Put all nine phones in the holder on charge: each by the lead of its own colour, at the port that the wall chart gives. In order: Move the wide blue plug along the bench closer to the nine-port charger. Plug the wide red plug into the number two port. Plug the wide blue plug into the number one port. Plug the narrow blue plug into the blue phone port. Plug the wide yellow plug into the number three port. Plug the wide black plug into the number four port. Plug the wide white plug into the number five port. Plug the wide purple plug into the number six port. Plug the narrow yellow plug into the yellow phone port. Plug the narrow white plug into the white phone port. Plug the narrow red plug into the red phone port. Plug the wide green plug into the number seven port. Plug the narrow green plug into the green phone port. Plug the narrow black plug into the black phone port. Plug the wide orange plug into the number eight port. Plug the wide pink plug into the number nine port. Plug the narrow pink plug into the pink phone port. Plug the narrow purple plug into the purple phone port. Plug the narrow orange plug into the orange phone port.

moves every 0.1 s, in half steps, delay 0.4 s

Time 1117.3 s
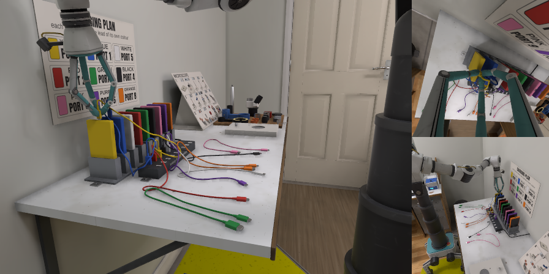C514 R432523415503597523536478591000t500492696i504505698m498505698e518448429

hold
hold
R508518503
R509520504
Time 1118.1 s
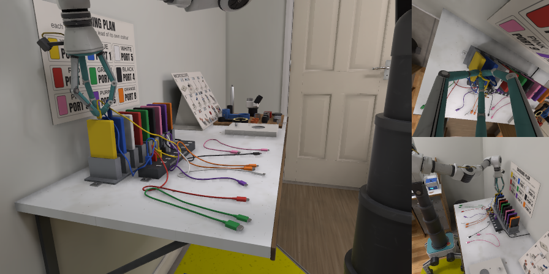C514 R432524416503598520533480592000t500492696i504505698m498505698e518448431

hold
R508516503
R508518503
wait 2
R506514502
R506510502
R506508502
R506504502
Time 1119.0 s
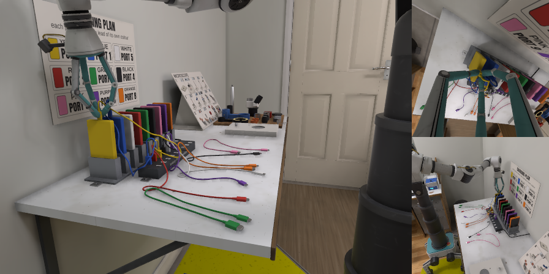C514 R432524416502598521533480592000t500492696i504505698m498505698e519448431

R508500503
R506498502
R506498502
hold
hold
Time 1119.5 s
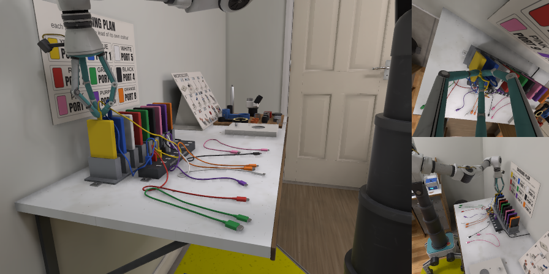C514 R432524416503598520533480592000t500492697i504505698m498505698e519448431

R506498502
hold
R506500502
R506502502
